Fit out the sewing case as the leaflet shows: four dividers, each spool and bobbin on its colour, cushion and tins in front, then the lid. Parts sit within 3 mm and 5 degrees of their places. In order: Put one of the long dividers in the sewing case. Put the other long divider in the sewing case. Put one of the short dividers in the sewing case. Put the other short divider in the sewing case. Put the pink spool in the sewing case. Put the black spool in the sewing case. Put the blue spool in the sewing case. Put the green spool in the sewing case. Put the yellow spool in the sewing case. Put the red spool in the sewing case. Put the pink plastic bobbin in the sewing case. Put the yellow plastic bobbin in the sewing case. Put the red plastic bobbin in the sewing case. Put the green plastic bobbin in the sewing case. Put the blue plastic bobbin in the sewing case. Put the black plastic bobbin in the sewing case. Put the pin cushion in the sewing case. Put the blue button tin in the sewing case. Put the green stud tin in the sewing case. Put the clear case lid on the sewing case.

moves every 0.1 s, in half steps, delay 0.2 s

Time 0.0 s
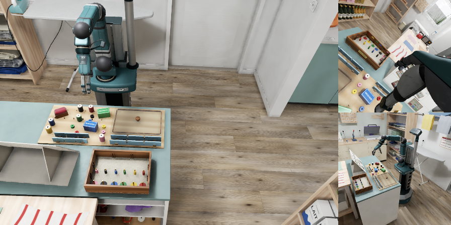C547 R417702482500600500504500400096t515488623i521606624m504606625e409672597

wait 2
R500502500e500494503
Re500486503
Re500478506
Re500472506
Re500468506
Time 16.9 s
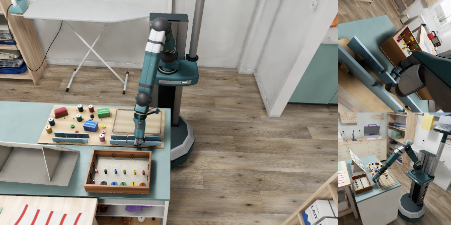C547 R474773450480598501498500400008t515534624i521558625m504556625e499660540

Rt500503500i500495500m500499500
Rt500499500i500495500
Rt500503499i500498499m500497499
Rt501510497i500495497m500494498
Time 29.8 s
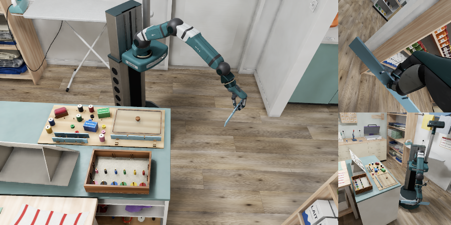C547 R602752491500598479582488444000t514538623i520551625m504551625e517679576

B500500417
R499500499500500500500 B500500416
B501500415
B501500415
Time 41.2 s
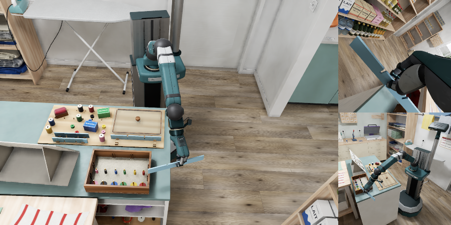C547 R516752405487598483532488406000t515539623i522551625m504551625e497679524

R501498501 B505499457
B504499467
B503499476
R501500501 B501499486
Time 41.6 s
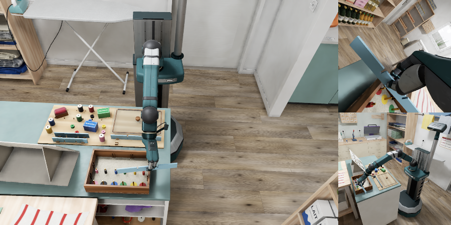C547 R487752401485598485518488402000t515539623i522551625m504551625e486679521

R503500500
hold
hold
hold
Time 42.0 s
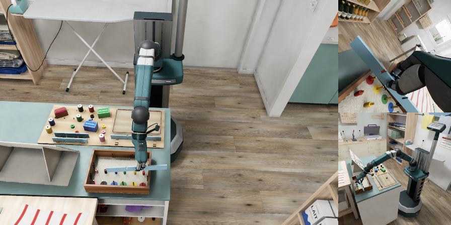C547 R481752400485598486515488402000t515539623i522551625m504551625e485679520

R494500500 B500500500
R486500500500502500500
R470502501500504500500
R456502501500506500500
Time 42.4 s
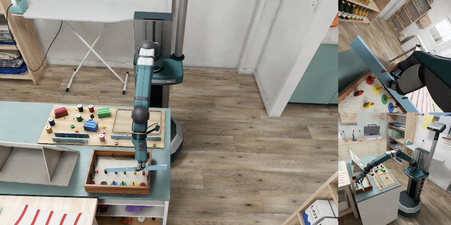C547 R480752400484598486515488402000t515539623i522551625m504551625e484679520

R448502501500508500500
R443502500500508500500
R445502501501508501500
R448504501501508501500
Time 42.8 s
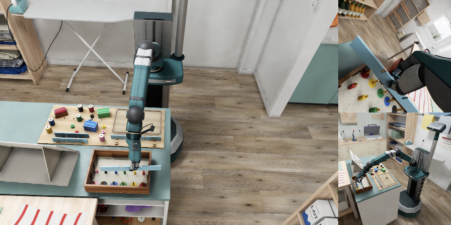C547 R471752400484598487510488401000t515539623i522551625m504551625e481680520

R458510500
R469516497500504500500
R482516498
R493514501
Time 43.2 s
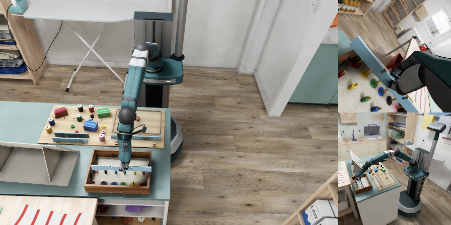C547 R462754400483598488506489401000t515539623i522551625m504551625e477682519

hold
R500502500500500500500
hold
hold
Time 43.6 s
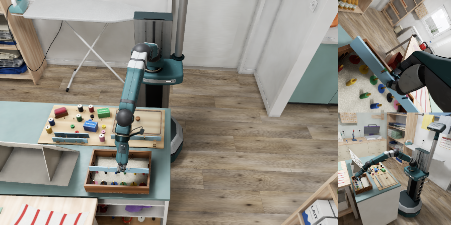C547 R460756400483598488505489401000t516539623i522551625m504551625e477683519

R497502500
R496504499500498503500
R494506497
R496506499
hold
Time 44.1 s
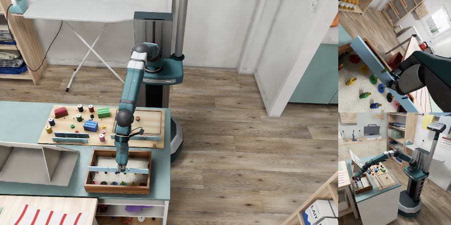C547 R460757400482598488506489401000t516539623i522551625m504551625e477683518

R500502500
hold
hold
R500506500
R500510500
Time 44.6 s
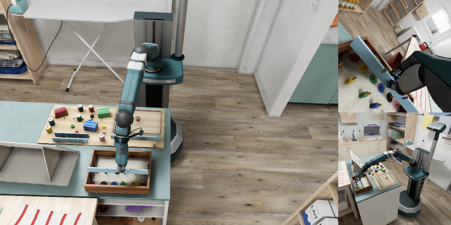C547 R459758400482598488506489401000t516539623i522551625m504551625e476684518

R500512500
R500510500
R500506500
hold
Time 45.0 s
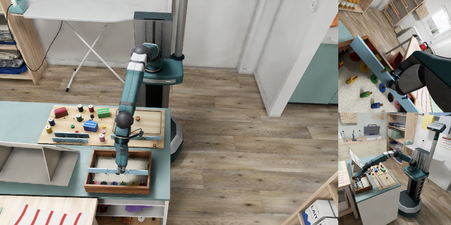C547 R459760400482598488506489401000t516539623i522551625m504551625e476685518

R500500500
hold
R499500501501498501500
R500504500
R500506500
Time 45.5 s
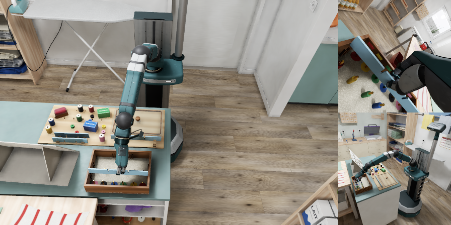C547 R459760400482598488506489401000t516539623i522551625m504551625e476685517

R500510500
R500512500
R499512501
R499508501497500500500
